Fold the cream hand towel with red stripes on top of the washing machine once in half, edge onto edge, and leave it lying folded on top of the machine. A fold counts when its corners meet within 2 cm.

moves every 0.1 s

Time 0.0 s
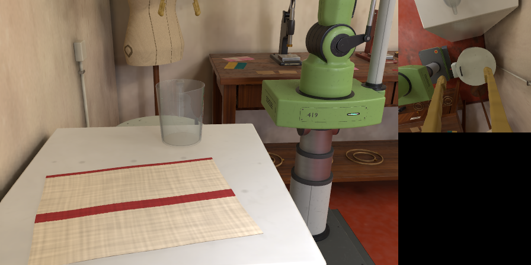C522 R484530571499600500400499493096e617429603

R500499501500500500460
R501500495500499500460
R503500485500498500460
R506500472500497500460
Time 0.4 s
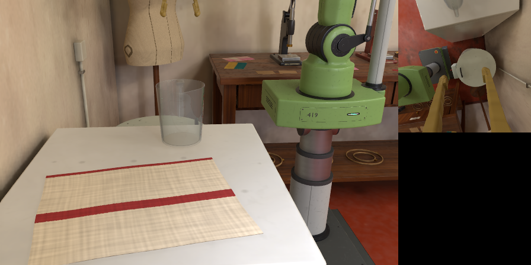C522 R485530566499600501400499491083e617429603

R507500460500495500461
R509500452499494500500
R510500448499493499500
R511500446499493499500
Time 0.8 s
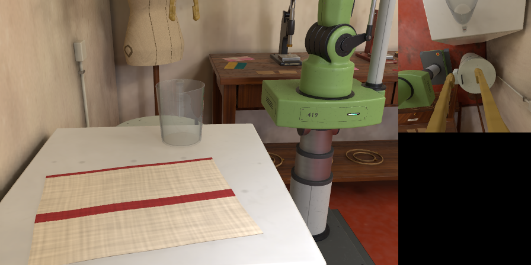C522 R489530545499600501402500482048e615429603

R510501445499493500500
R511501445498493500500
R511501445498493499500
R510501444498493499500
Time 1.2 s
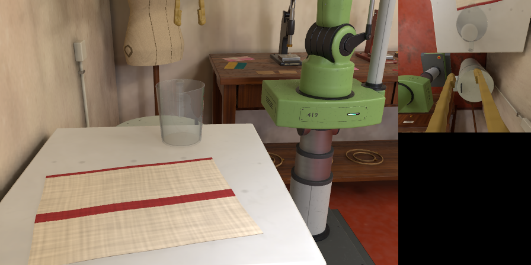C522 R494531521499600501404500472048e609429600

R510501445499493499500
R511501445499492500500
R510502444498492500500
R511502445498493499500
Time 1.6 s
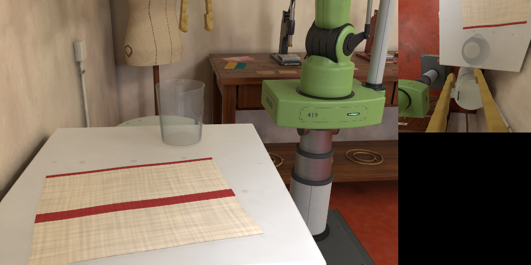C522 R498531498499600501408499462048e602430593

R510503445498493499500
R510504445499492499500
R510503445499492499500
R510504444498492500500
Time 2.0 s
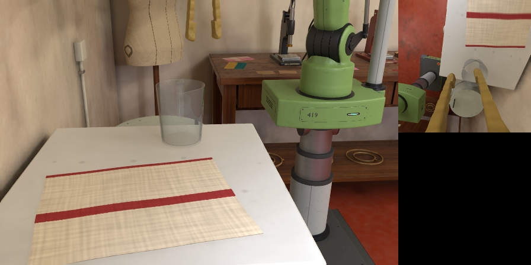C522 R502533477500600501412500453048e594433582

R510504444498492500500
R511505446499492499500
R509508446499493499500
R510513446499494500500
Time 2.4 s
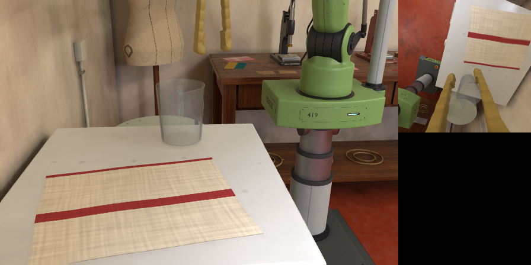C522 R507536451500600501418500443048e587437568

R510518449499495500500
R509523451498495500500
R509527453498495499500
R509530455499496499500
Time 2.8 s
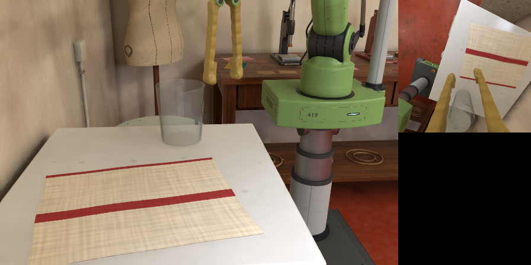C522 R511545432500600500422500438048e582444552

R508533456499496500500
R508534458499495500500
R507535459499495500500
R507536460499496500500
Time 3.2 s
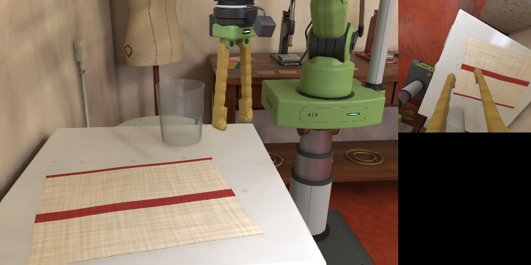C522 R515563411500600501427500432048e578454536

R507535463499496500500
R506529469499496500500
R504522477
R502512487499499500500
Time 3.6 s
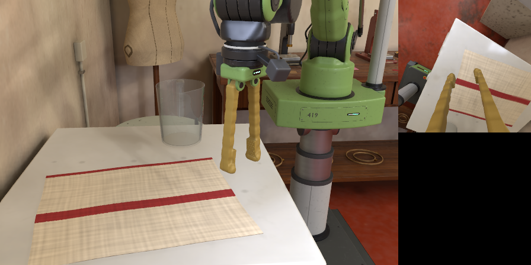C522 R517574399500600500430500429048e575464524

R501505495
hold
hold
hold
hold
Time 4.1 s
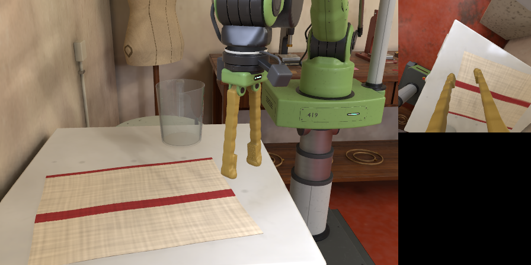C522 R517575398500600500430500429048e575465523

hold
R499497502
hold
hold
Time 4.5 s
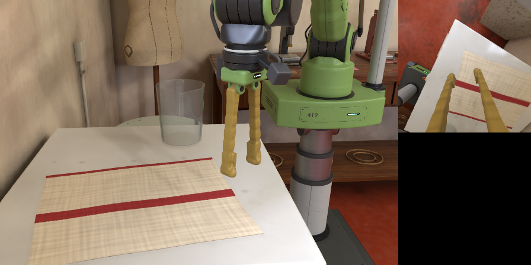C522 R517575398500600500430500429048e575465523

hold
R498506498
R496515495
R495524492
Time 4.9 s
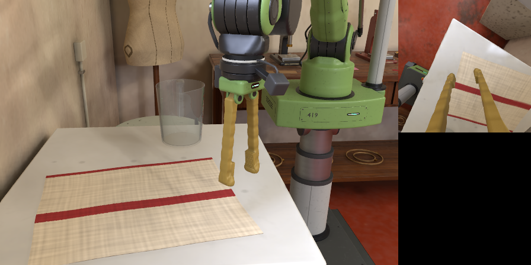C522 R516579397500600500430500429048e574467522

R495529492
R497532494
R498532497
R500525500
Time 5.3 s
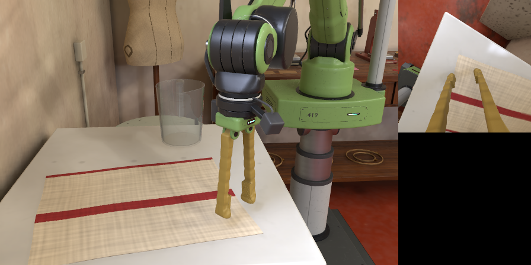C522 R515591394500600500430500429048e571474516

R499518501
R500508501
hold
R500499501
hold
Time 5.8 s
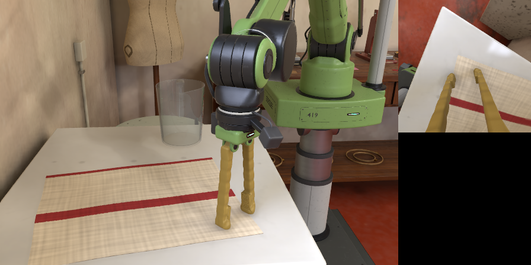C522 R515596394500600500430500429048e571476515

hold
R500500501
hold
R500501500
R500501500
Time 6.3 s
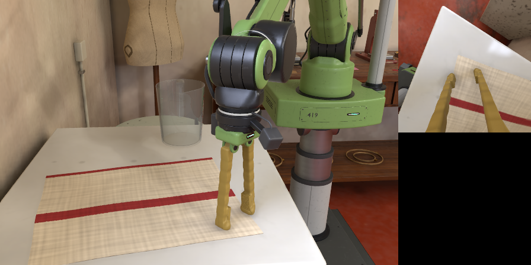C522 R515597394500600500430500429048e571476515

R499502501
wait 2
R499502500500500500490
R497502498500500500490
R494502495500500500490
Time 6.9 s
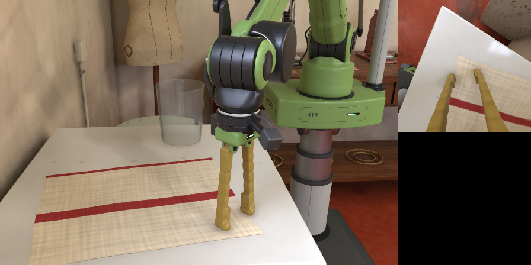C522 R515597394500600500430500429047e570476514

R493502494500500500490
R492502493500500500490
R492502493500500500490
R493502494500500500490
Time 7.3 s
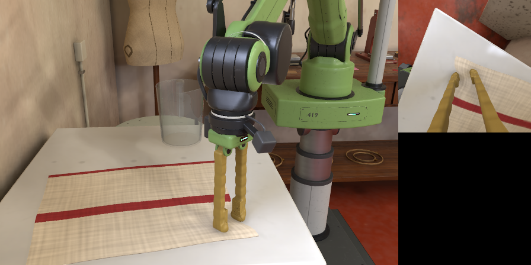C522 R512597391500600500430500429027e569480512

R495502497500500500490
R497502499500500500490
R499502501500500500491
R500501501500500500493
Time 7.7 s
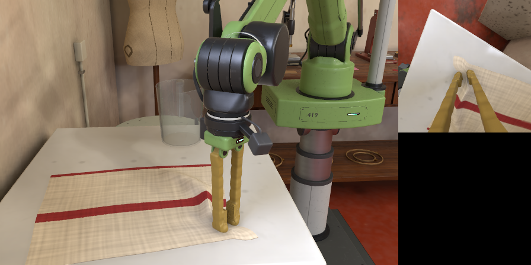C522 R511597390500600500430500429012e568481512

R500501501500500500495
hold
hold
hold
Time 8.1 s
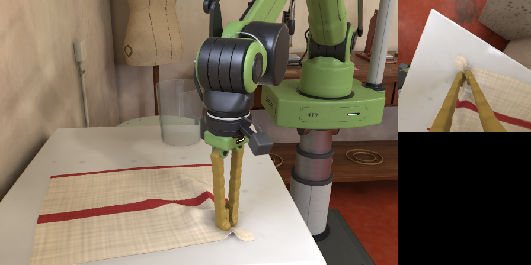C522 R511597390500600500430500429001e568481512

R499495501500500500540
R499488501500500500540
R500486502500500500540
R500488502500500500540
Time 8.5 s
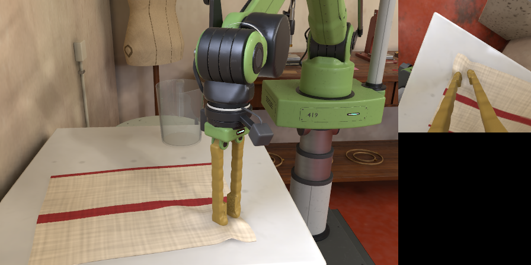C522 R511593390500600500430500429014e569479513

R500493501500500500533
hold
hold
hold
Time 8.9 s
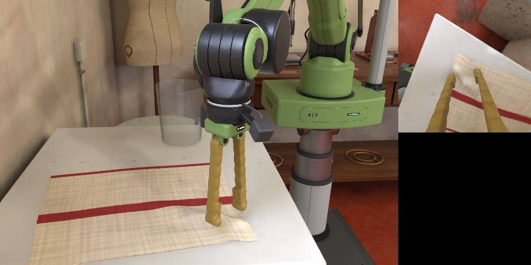C522 R511592390500600500430500429047e569479513

hold
hold
R504503499500506500496
R507507499500511500500
R506510499500509500500
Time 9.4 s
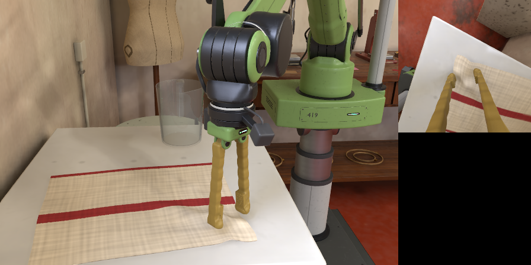C522 R512594390500600500425500434044e569479512

R503511500499505500500
R501507500
R500502501
hold
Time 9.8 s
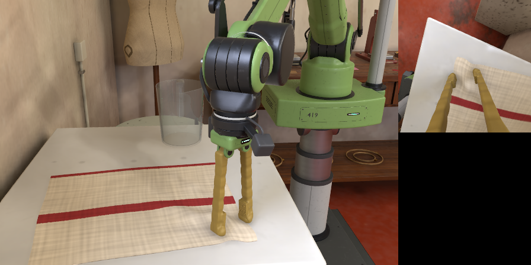C522 R513597390500600499422500438043e569480512

hold
hold
hold
hold
hold
R500501501
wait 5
R498501499501500500490
R495501497501500500490
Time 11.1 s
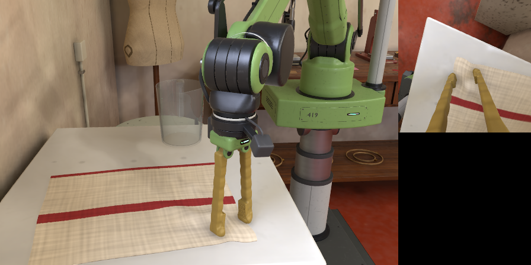C522 R513597389500600500422500438043e569480511

R493501496500500500490
R493501496500500500490
R493502495500500500490
R492502494500500500490
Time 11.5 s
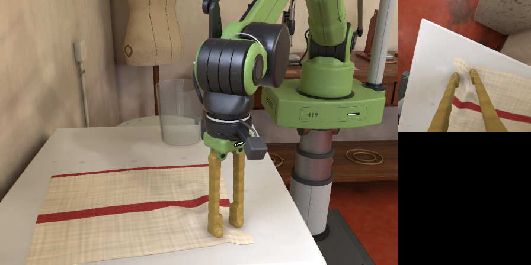C522 R510597387500600500422500438027e568483510

R493502496500500500490
R497501498500500500490
R499501500500500500491
R499502501500500500494
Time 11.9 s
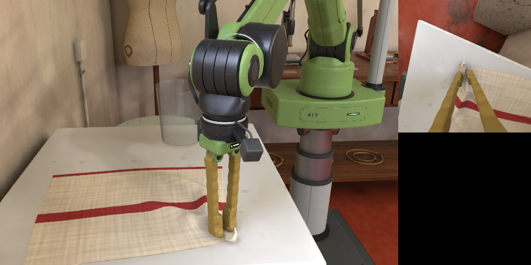C522 R509597386500600500422500438007e567485509

hold
hold
hold
R499497501499502500500
R499491500498505500500
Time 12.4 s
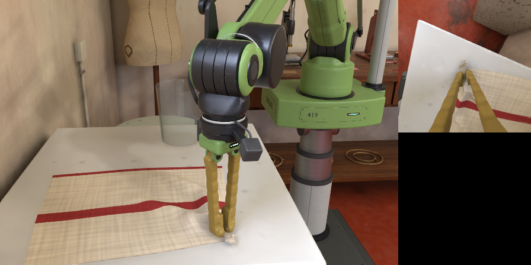C522 R509597386500600500421500439002e567484509

R498485501497507500495
R497482501497507500500
R495483500497507500500
R495485499497506500500
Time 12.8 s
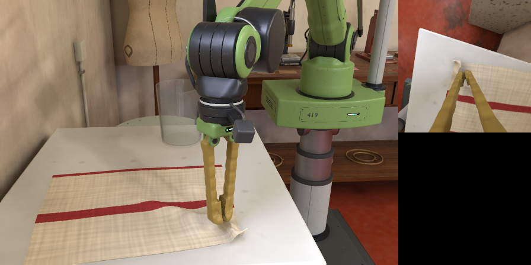C522 R508591386500600496416498446000e568481512

R497490500498504501500
R499496501
R500500501500500500500
hold
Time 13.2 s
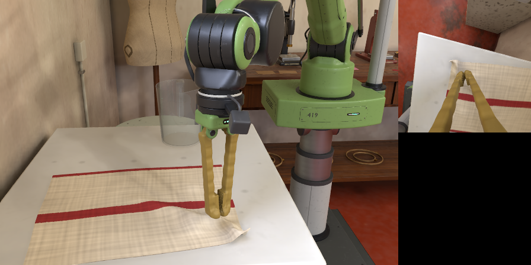C522 R507589386499600494414496450000e568479513

hold
R502497500500506500528
R504496499500512500500
R506495498501516499500
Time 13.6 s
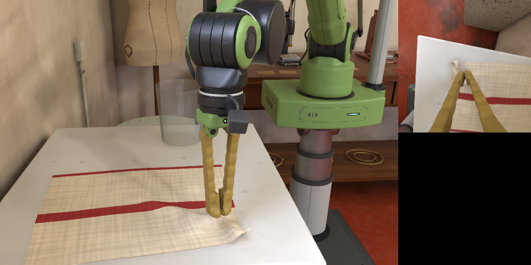C522 R507588386499600494410496457000e568479513

R505495498501517499500
R505495498501517500500
R505495498500517500500
R505496498500518499500
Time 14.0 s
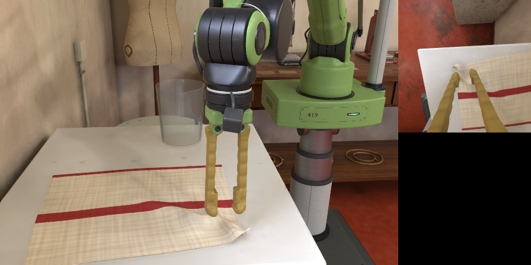C522 R510586384498600496402498481028e569479512

R505497498500518499500
R506498498501517499500
R506498497501517499500
R505498498501517500500
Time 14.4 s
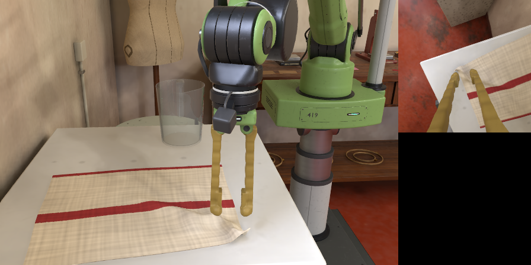C522 R512586383499600497400499507028e570480511

R505498498500517500500
R505499498500517499500
R505500498501517499500
R506500498501517499500
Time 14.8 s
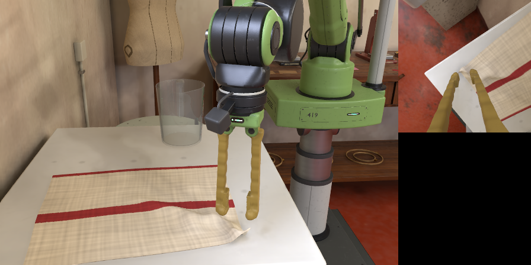C522 R514586382499600499405499532028e571481510

R506500498500517499500
R505500498500518500500
R505501497501517500500
R505502497501515499500
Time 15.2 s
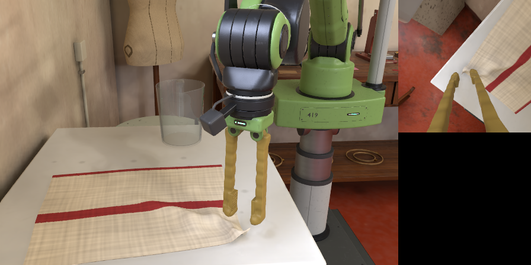C522 R517587381499600500416500555028e572482509

R504502499500513499500
R502500500500508500500
R501499500500503500500
hold
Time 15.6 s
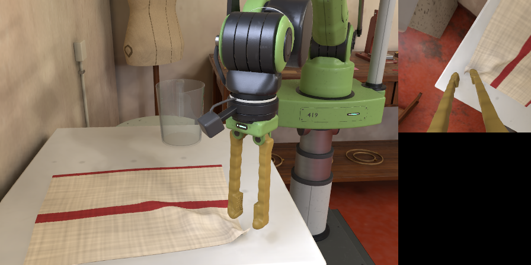C522 R518588380500600500424500565028e572483508

hold
R497504503500500500504
R495510505
R495514505
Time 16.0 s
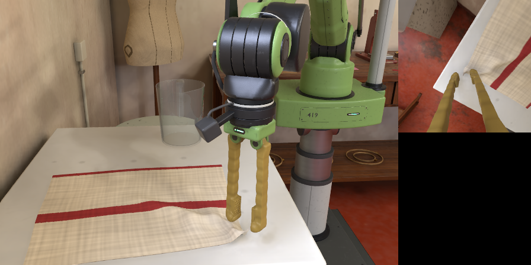C522 R517590381500600500424500565028e571484508

R496515505
R497514503
R499511502
R500506501
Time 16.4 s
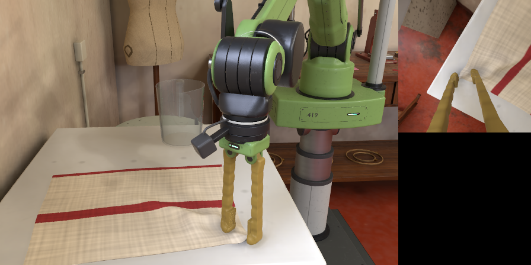C522 R516596382500600500424500565032e570485507

R500502500
hold
hold
R499499501500500500490
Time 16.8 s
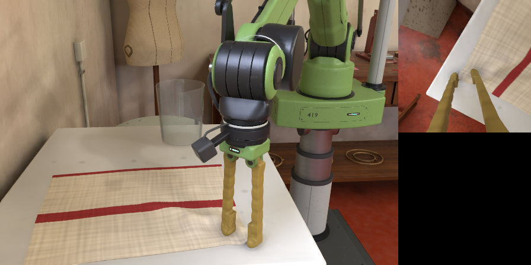C522 R516597382500600500424500565032e570486507

R497499503500500500490
R494499506499500500490
R492500507
R493500507500500500490
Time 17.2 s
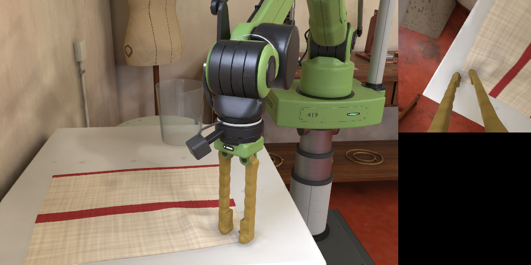C522 R514597383500600500424500565022e570485508

R495500504500500500490
R498500502500500500491
R500500501500500500494
hold
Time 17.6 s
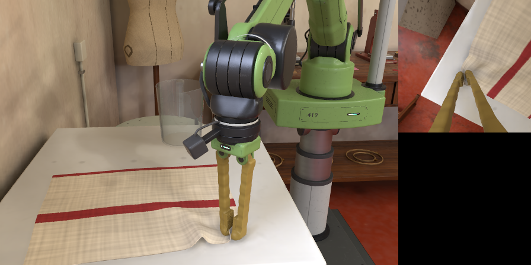C522 R513597384500600500424500565003e569485508

hold
R500500501500500500495
R499499501
R499492501
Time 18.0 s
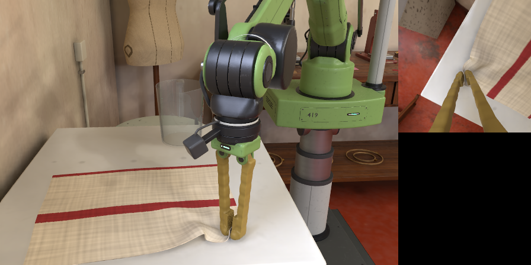C522 R513597384500600500424500565002e569484508

R498484500499498500500
R496476500499495501500
R492472499499491503500
R487467497498487505500
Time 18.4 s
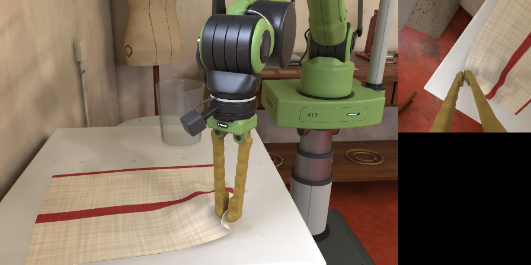C522 R510587384497600499418499557001e570482510

R481464496497484505500
R473466495497483506500
R468469492497482506500
R463474491497482506500
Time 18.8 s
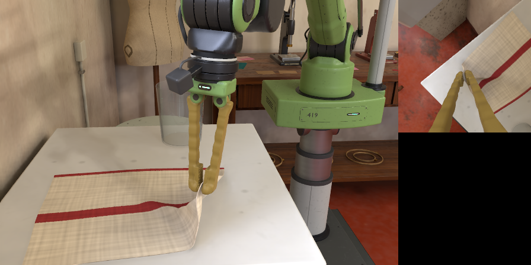C522 R499573381491599494406494535001e568480513

R459477491497482506500
R455485490497482506500
R456490490497482507500
R454496490496482507500
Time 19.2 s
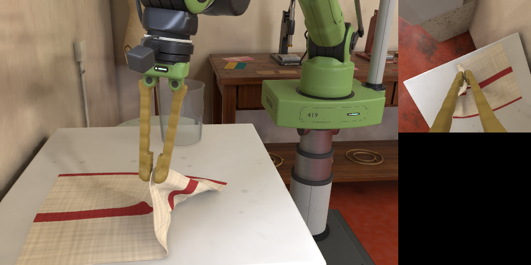C522 R480568376485598487401487510001e561487511

R454502490496482506500
R456509490496482506500
R459514491497482506500
R463519492497483506500
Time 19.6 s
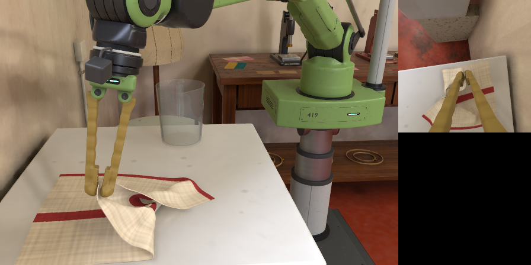C522 R462572372482596479404479484001e552499508

R466526492496483506500
R473530493496485505500
R477531497497489504500
R486531497
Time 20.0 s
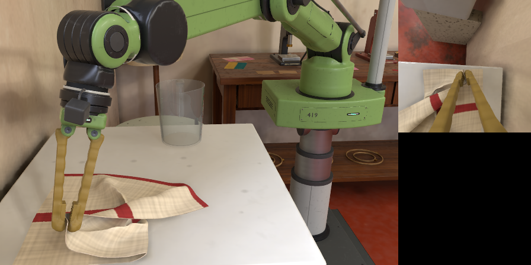C522 R452583369481594472409473469001e546510507

R492527499
R495520501500500500500
R497515500
R499508500
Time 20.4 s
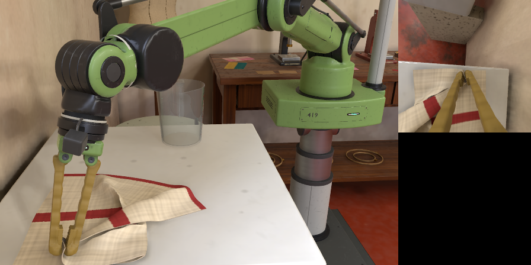C522 R450594369481594472410472467001e544516505

hold
hold
hold
R499499501
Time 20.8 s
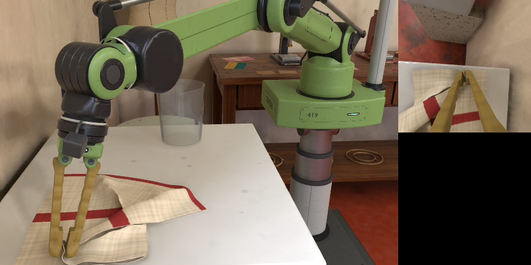C522 R450594369481594472410472467001e544516505

hold
hold
hold
hold
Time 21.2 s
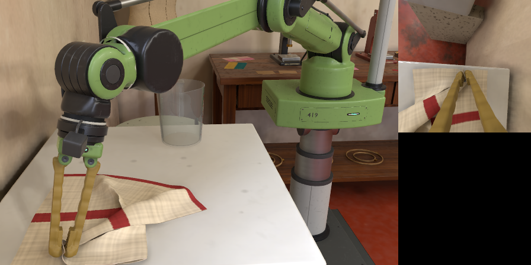C522 R450594369481594472410472467001e544516505

hold
hold
hold
hold
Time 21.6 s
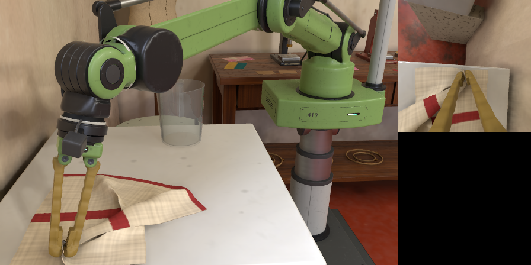C522 R450594369481594472410472467001e544517505

hold
hold
hold
hold
hold
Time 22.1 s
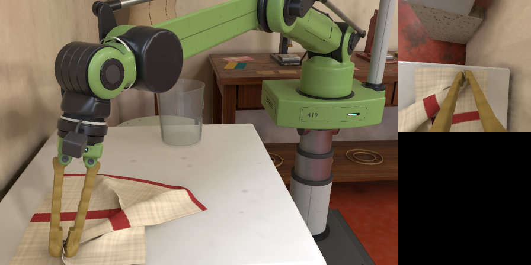C522 R450594369481594472410472467001e544517505

hold
hold
hold
hold
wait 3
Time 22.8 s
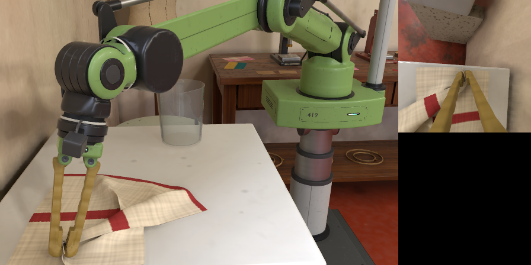C522 R450594369481594472410472467001e544517505

hold
hold
hold
hold
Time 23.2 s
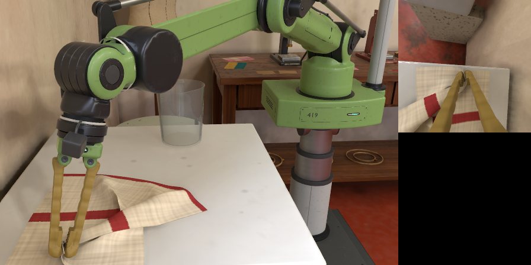C522 R450594369481594472410472467001e544517505

hold
hold
hold
hold
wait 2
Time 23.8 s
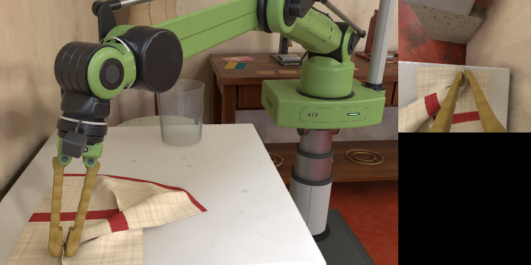C522 R450594369481594472410472467001e544517505

hold
hold
hold
hold
